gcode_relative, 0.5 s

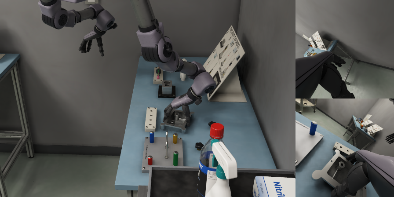R 314 -278 24, 0 -1 -100, -29 96 -1, 88, tips 21 2 126, 26 111 122, 5 101 125, -16 103 120, -40 102 103. L 473 366 156, -9 -3 -100, -1 -100 3, 96, tips 15 12 123, 26 -105 124, 5 -106 125, -16 -106 122, -40 -102 103. Base. Camera -900 -978 898, 71 51 -48, 58 -81 0

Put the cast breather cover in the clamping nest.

T1 G91 G1 X-0.5 Y-1.0 Z44.8 A-0.1 B0.2 C-12.6 S73.4
